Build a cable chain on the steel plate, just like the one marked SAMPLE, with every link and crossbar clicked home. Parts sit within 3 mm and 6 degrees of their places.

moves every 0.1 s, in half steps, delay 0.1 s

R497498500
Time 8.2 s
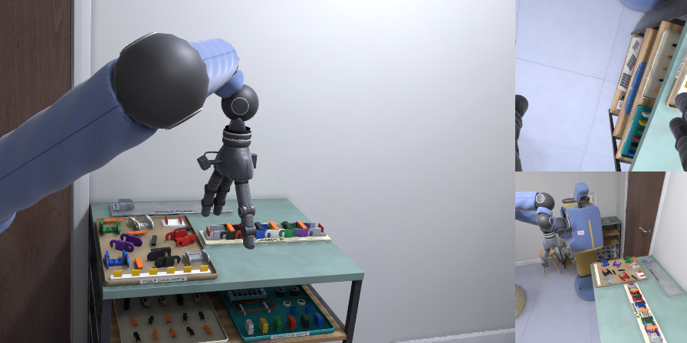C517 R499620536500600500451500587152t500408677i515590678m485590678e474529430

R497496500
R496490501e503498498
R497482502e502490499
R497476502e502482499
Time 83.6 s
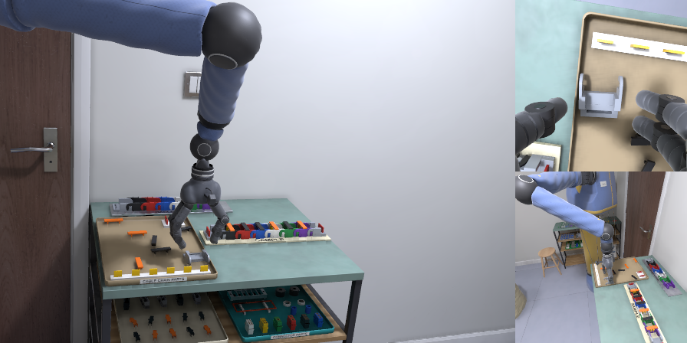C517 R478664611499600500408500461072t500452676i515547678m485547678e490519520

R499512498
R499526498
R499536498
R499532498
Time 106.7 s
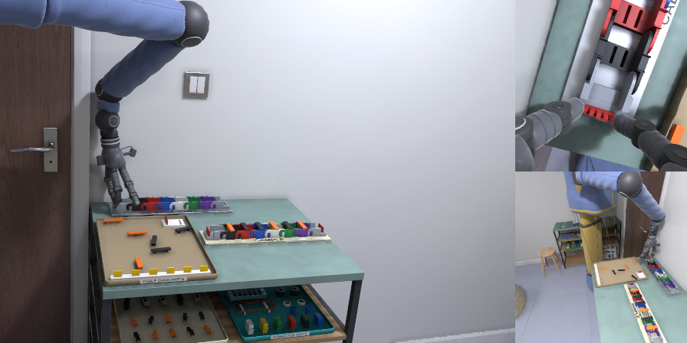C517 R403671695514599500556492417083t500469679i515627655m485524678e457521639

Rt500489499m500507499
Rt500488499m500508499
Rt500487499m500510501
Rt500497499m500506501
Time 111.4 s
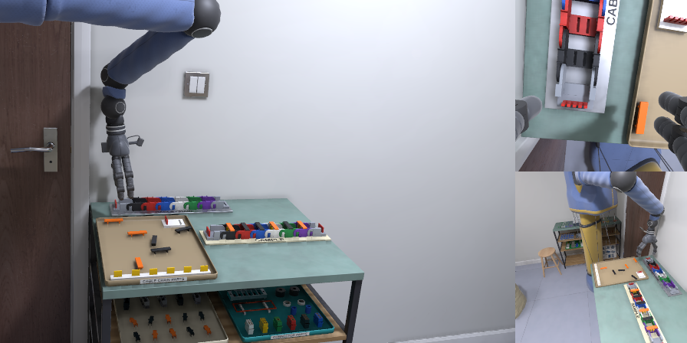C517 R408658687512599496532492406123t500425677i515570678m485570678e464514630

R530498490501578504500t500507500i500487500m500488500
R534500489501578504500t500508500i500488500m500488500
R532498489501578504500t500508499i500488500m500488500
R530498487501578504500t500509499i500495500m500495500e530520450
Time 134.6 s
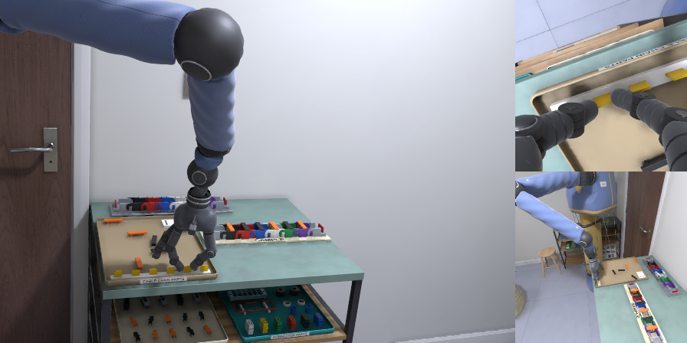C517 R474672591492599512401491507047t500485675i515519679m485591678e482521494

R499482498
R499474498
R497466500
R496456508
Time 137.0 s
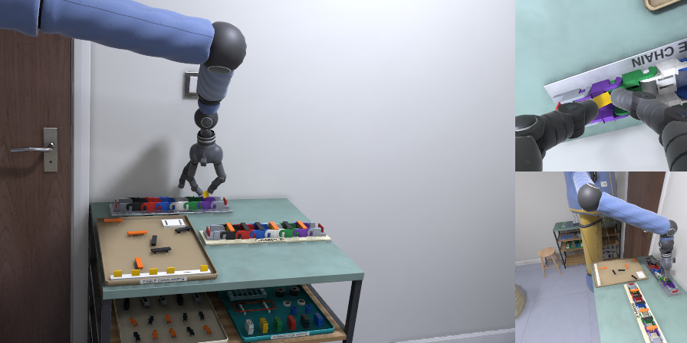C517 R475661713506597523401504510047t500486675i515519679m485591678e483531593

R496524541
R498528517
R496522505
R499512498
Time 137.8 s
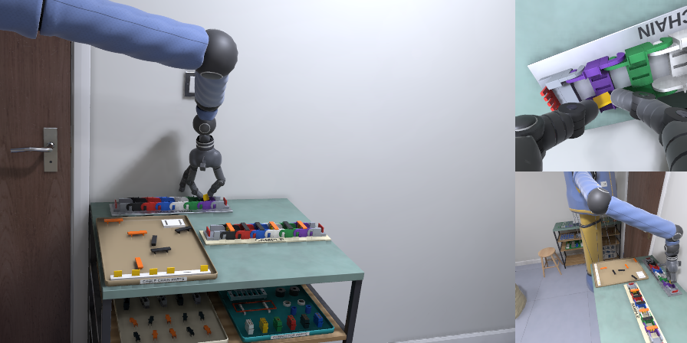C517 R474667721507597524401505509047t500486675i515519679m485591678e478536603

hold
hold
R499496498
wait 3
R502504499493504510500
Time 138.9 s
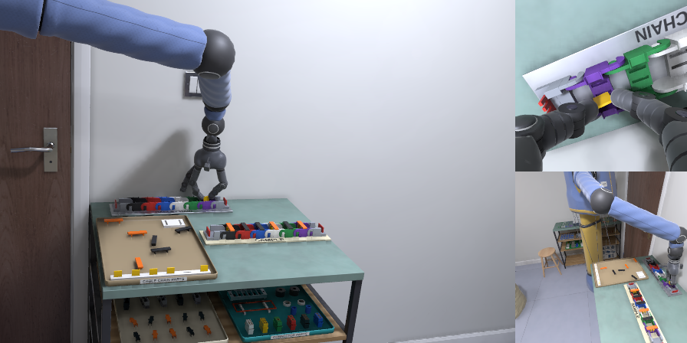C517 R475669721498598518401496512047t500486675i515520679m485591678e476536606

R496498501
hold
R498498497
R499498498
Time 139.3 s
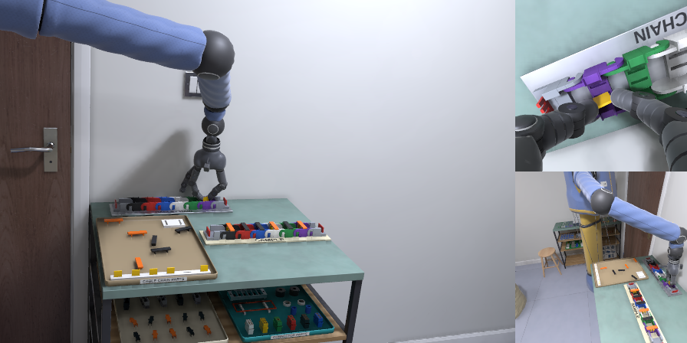C517 R475670721498598518401496512047t500486675i515520679m485591678e476537607

R497498502
R496498501
R498498494
R498498494
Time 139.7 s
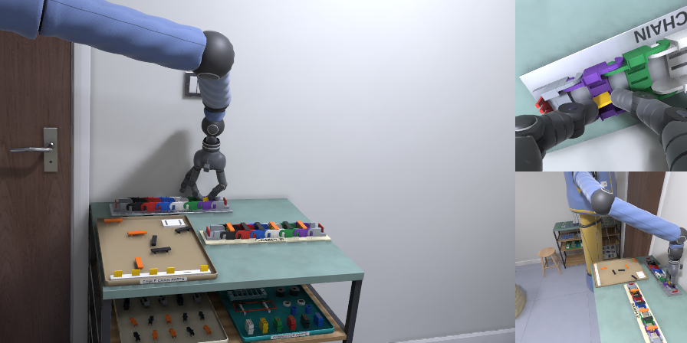C517 R475670721498598518401496512047t500486675i515520679m485591678e476537607

R496498498
hold
hold
hold
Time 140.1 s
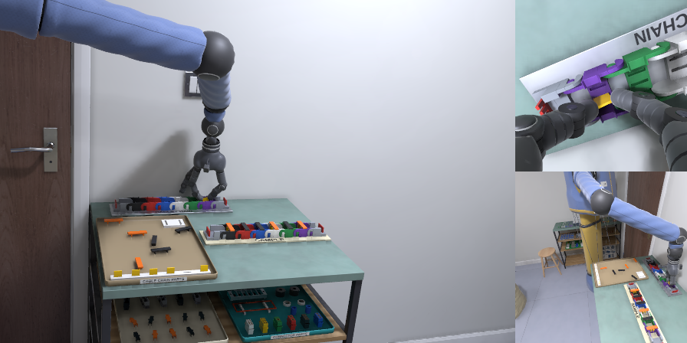C517 R475670720498598518401496512047t500486675i515520679m485591678e476537606

R494498499
R493498498500498503500
R497500500496498511500
R504502502493498518500
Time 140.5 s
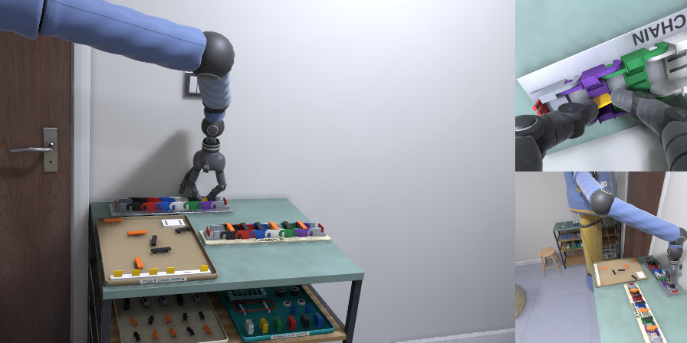C517 R475670720496598518401494511047t500486675i515520679m485591678e476537606

R506506505490500523500
R506506505487500523500
R502500503490500513500
R498496501
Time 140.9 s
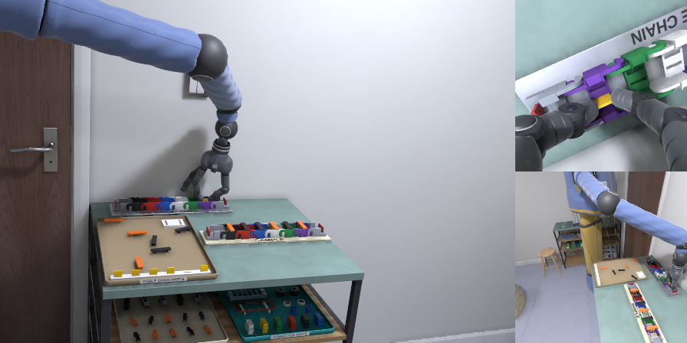C517 R476672721481598511403480512047t500486675i515520679m485591678e471540614

hold
hold
hold
hold
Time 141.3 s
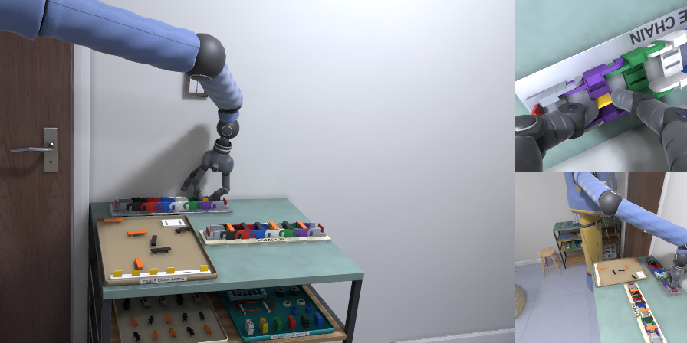C517 R476672721481598509403480512047t500486675i515520679m485591678e470540616

hold
hold
R496496498t500494499i500506500
Rt500495498i500505499
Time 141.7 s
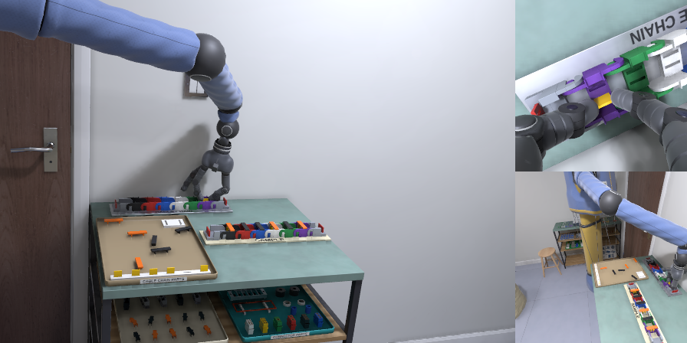C517 R476672721481598509403480512047t500486675i515520679m485591678e470540616

Rt500495498i500505499
Rt500495501i500504500
Rt500497502i500502500
Rt500498503
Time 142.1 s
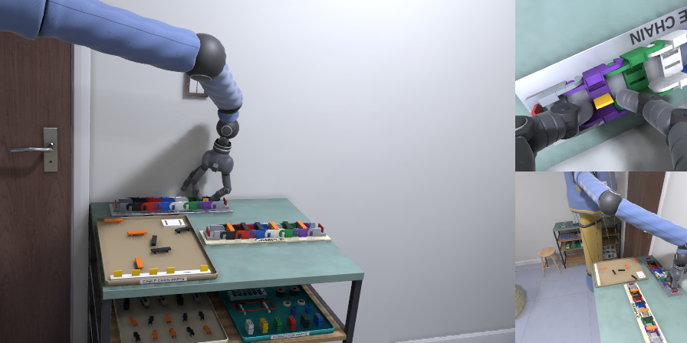C517 R476672721481598509403480512057t500479674i515526679m485591678e470540616

Rt500500502
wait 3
R497492500
R497486500
R497482500
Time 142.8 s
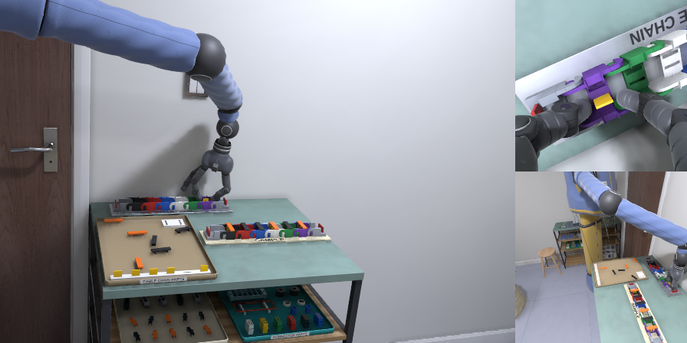C517 R476671721481598509403480512058t500478677i515526679m485591678e470540616

R496480498
R498474497
R498470491
R497472472
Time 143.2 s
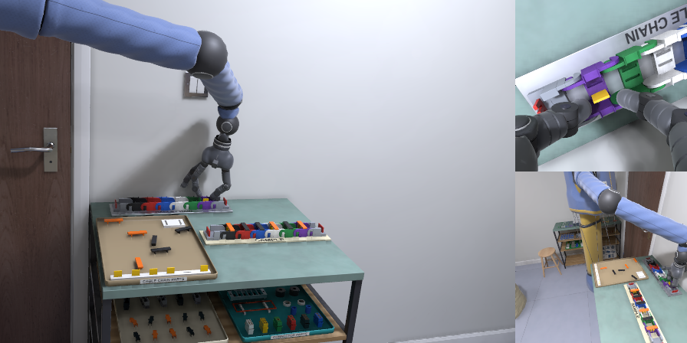C517 R476668721481598510403480512058t500478677i515526679m485591678e471538615

R494478449500498500500
R494486419502498499500e540488427
R491494396e546488405
R487496374500500497500
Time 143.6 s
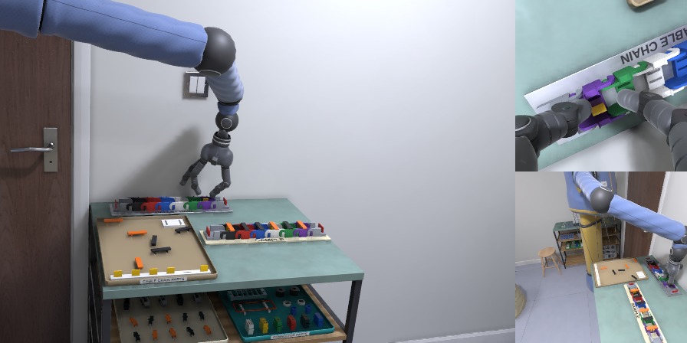C517 R475664711482598510403481511058t500478677i515526679m485591678e478534603

R482496365500498497500
R483492362500498497500
R483494362e529490380
R484494364499498498500e523486385
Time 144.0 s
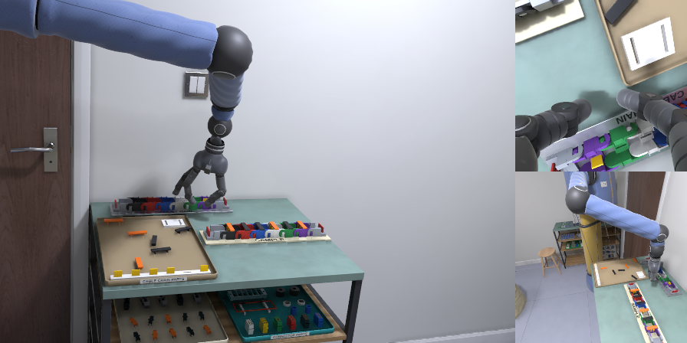C517 R473663684485598511402484511058t500478677i515526679m485591678e488532576

R486494367499498498500e516488379
R485496365499498498500e511490379
R485498365500498497500e505490378
R485502365e499492380
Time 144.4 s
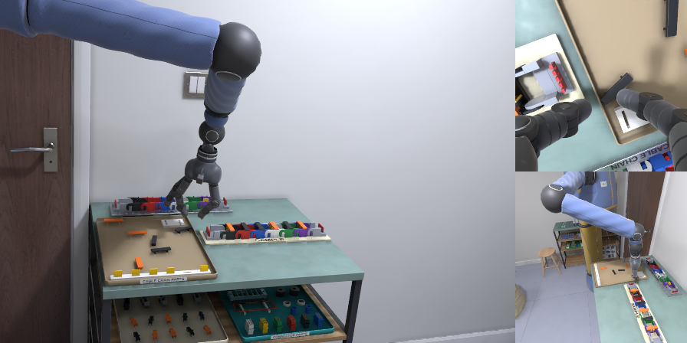C517 R470662656487599511401486510058t500478677i515526679m485591678e491528550

R485502365502498499500e493488379
R485500365502498499500
R484498364500498497500
R483498362
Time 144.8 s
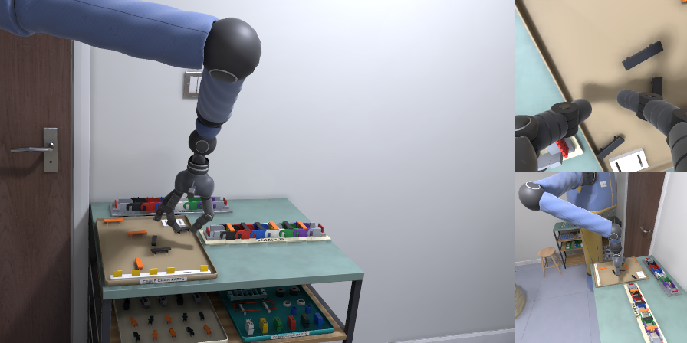C517 R468663628489599512401488508058t500478677i515526679m485591678e490525523

R482498368499498498500
R487498377500498497500
R490498394
R492504420
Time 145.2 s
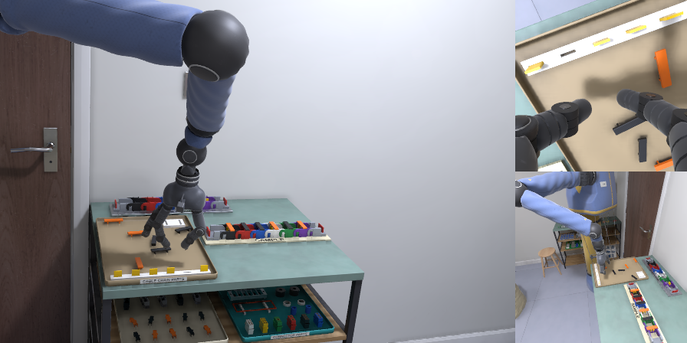C517 R465663600491599512401490507058t500478677i515526679m485591678e484522498

R493512448499500498500
R495520474
R497520490
R499512498
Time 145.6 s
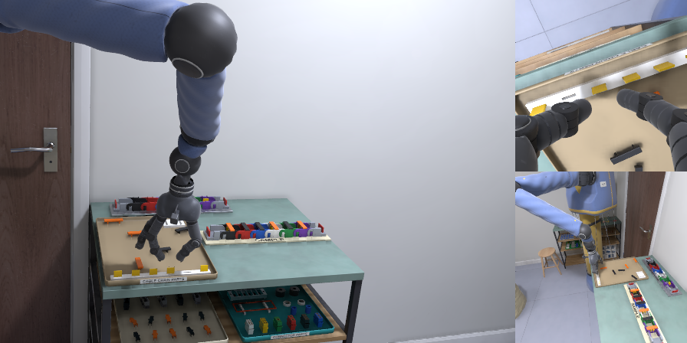C517 R464666588492599512401491507058t500478677i515526679m485591678e480520488

hold
hold
hold
hold
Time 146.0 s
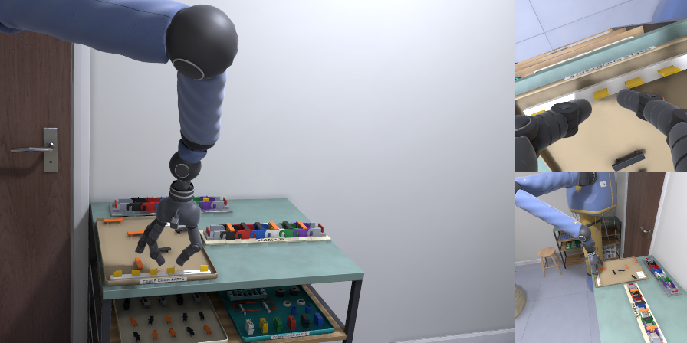C517 R464668587492599512401491507058t500478677i515526679m485591678e480520488

hold
R497496502
hold
hold
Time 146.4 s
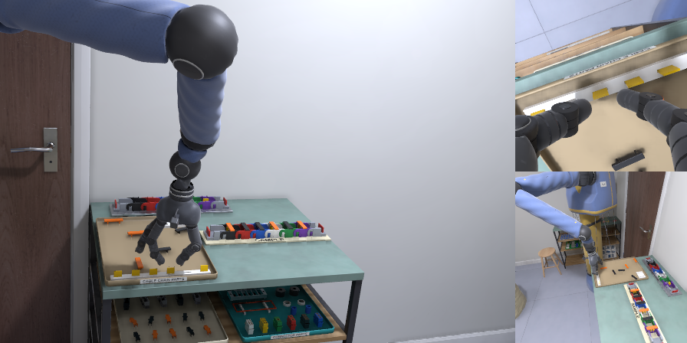C517 R464668588492599512401491507058t500478677i515526679m485591678e480520489

hold
Ri500495499
hold
hold
Ri500498500
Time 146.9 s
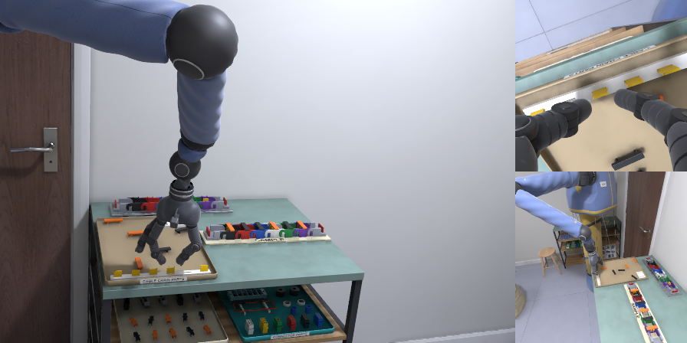C517 R464668588492599512401491507056t500478677i515522678m485591678e480520489

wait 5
R497508500
R496520501
R494524499
R497520500
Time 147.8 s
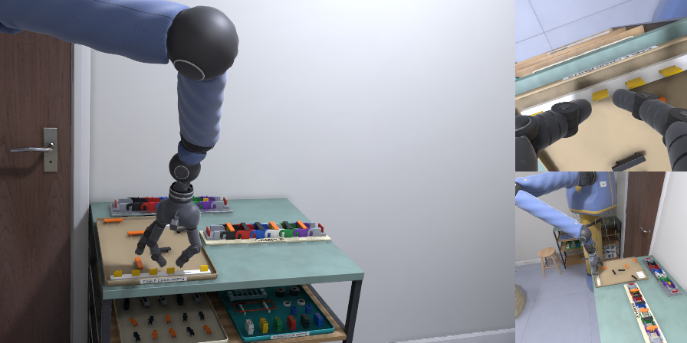C517 R463670588492599512401491507055t500478677i515521678m485591678e481521490

R497510500
hold
R496498498
hold
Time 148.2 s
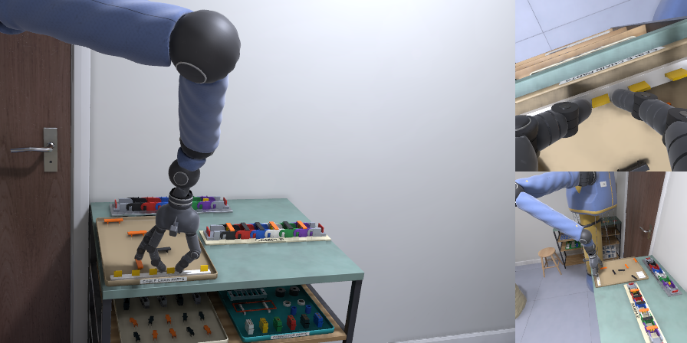C517 R463673588492599512401491507055t500478677i515520678m485591678e481522491

Ri500501501
Ri500502501
R498498501497500500500e505498514
R497498502489500496500i500503501
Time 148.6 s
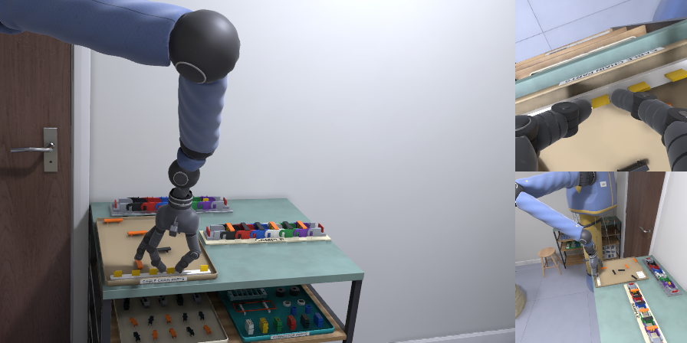C517 R463673588492599512401491507055t500478677i515520678m485591678e481522491

R496498505484500492500i500504501
R495500506481500492500i500503501
R495500504484500495500i500503500
Ri500502500
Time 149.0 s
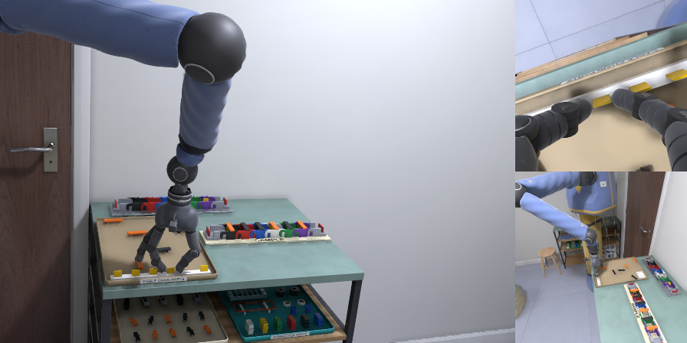C517 R463673588495600503400495508055t500478677i515521678m485591678e484524500

hold
hold
hold
Ri500502501
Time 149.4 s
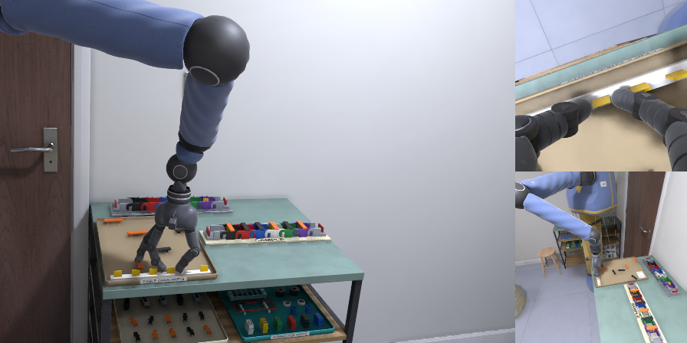C517 R463673588496600499400496508055t500478677i515520678m485591678e485524503

Ri500502502
R498498497512500503500
R498498494523500507500
R498498491519500505500i500503501
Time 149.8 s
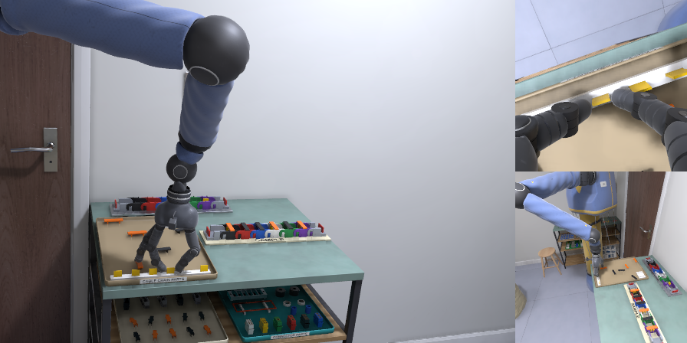C517 R463674589495600501400495508055t500478677i515520679m485591678e485524500

Ri500504500
Ri500504499
Ri500504499
Rt500499500
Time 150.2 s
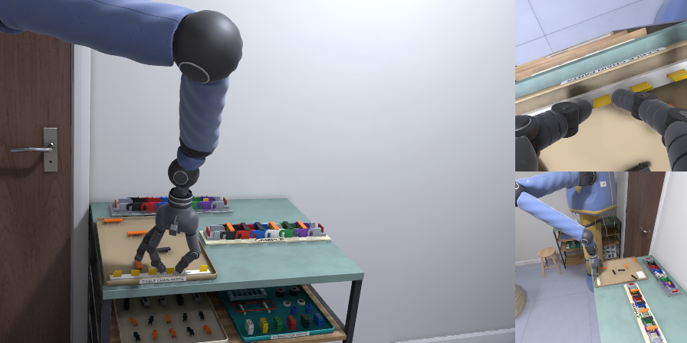C517 R463673588493599509401492507055t500478676i515521678m485591678e482522494

Ri500502500
Rt500498501i500500501
Rt500497501i500498501
Ri500496501
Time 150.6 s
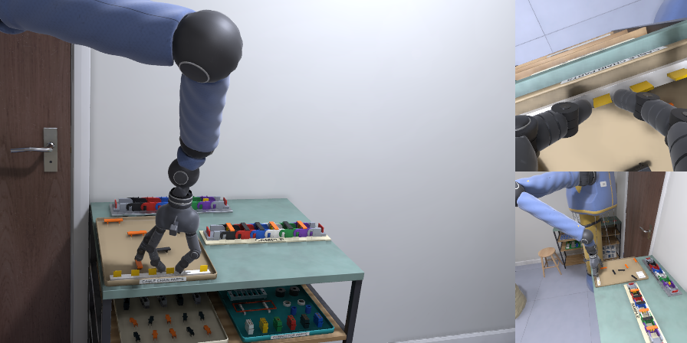C517 R463674588493599510401492507056t500478676i515522677m485591678e482522494

R497498500i500496501
Ri500499500
Ri500501500
Rt500499501i500502500
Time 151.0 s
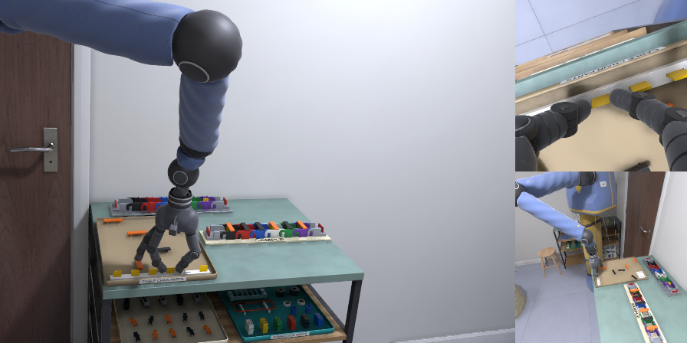C517 R463673588493599510401492507055t500477677i515518678m485591678e482522494

Ri500502500
Rt500506501i500495500
Rt500505502
Rt500505501
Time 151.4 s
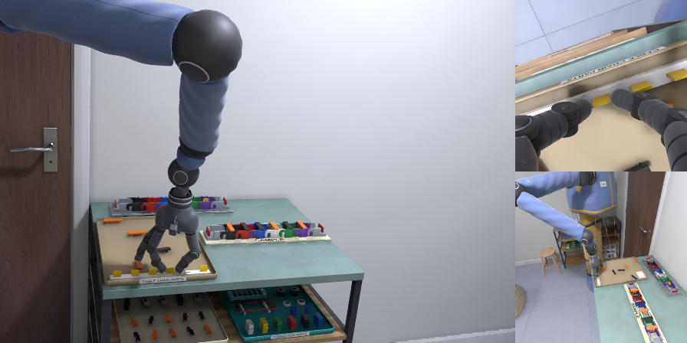C517 R463673588493599510401492507054t500479677i515519678m485591678e482522493

Rt500508499i500495499
R496502501501500502500t500510497i500492497
Rt500512495i500490496
Rt500509495
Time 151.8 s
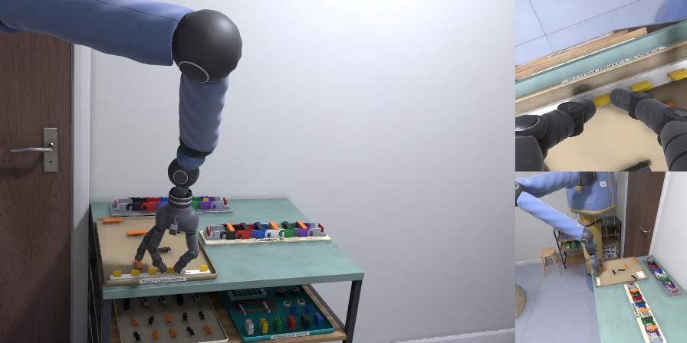C517 R464673588493599510401492507049t500483678i515518679m485591678e482522493

Rt500506496i500490497
Rt500505496
Rt500504496
Rt500504497
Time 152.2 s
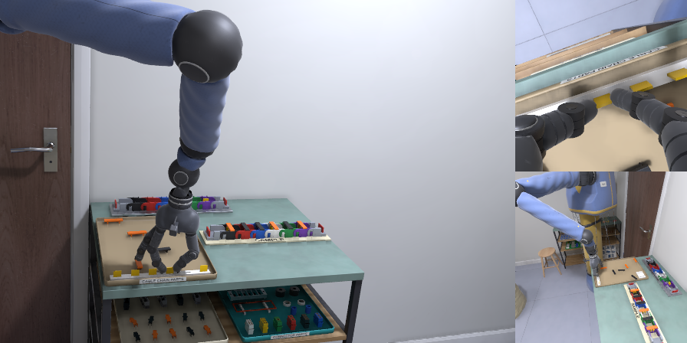C517 R463674588492599510401492507048t500484676i515519679m485591678e482522493

Rt500504499
Rt500504501i500490496
R499494498
R499492498
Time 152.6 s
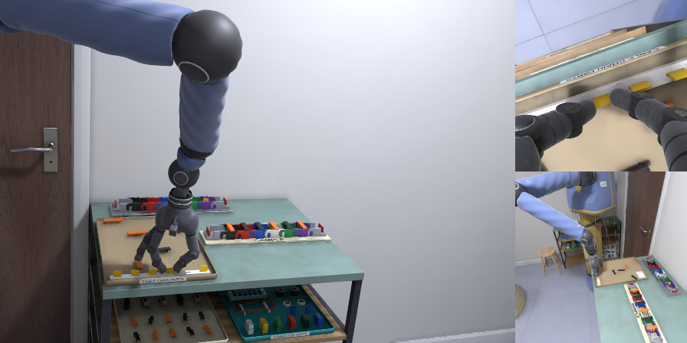C517 R463674588492599510401491507049t500483676i515518679m485591678e482522493

R497488500t500502499i500495498
R497482500t500504498i500493498
R497478500t500505497i500491497
R497472500t500507497
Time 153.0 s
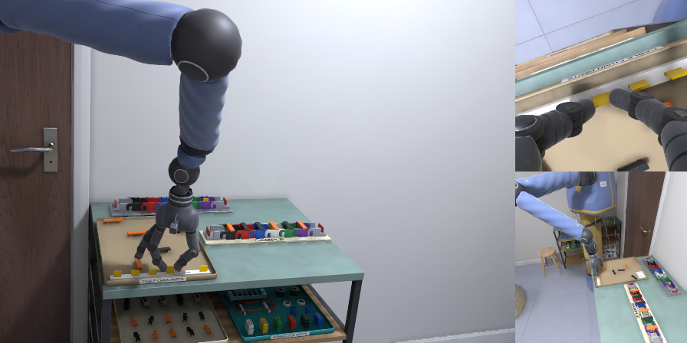C517 R463672588492599510401491507050t500482677i515517679m485591678e482522492

R497462502t500508497i500490496
R496452511t500509497
R492454529500500497500
R492472559
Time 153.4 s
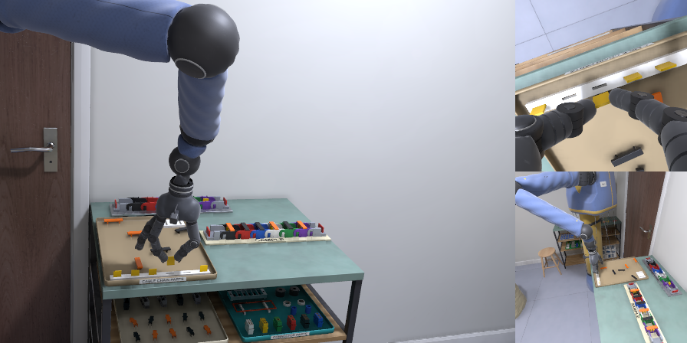C517 R463665589492599510401492507048t500483676i515518679m485591678e481520490

R488488587500500497500
R485496612502500496500e534518600
R483496626504502495500e533516619
R482494635502502493500e530520628
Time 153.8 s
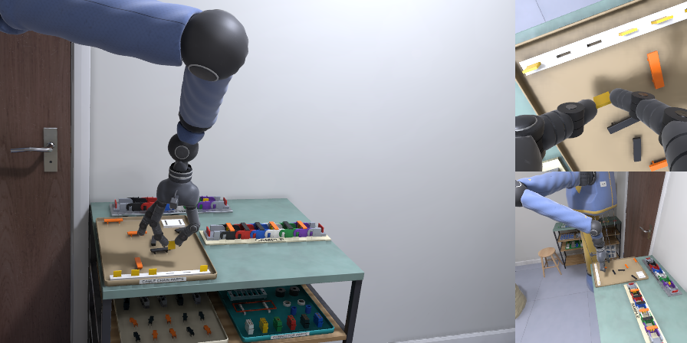C517 R461661605494599512400494507048t500484676i515518679m485591678e486522504

R480494636502502493500e523524629
R482494637504500495500e516522629
R482494637504500495500
R484496641505502494500
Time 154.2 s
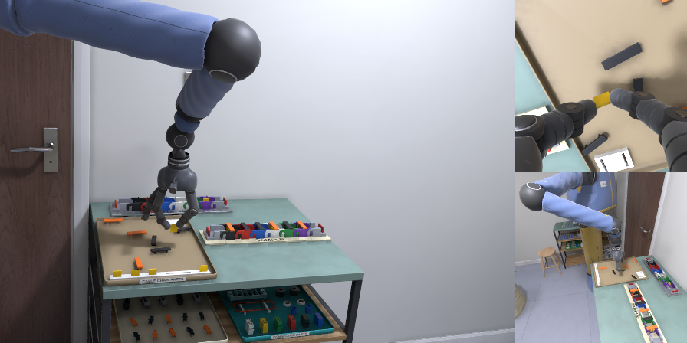C517 R459661634498599513400497508048t500484676i515518679m485591678e491526531

R484498641504502492500
R486498639502500493500e491514630
R486494639504500495500e484508631
R484494638505502494500
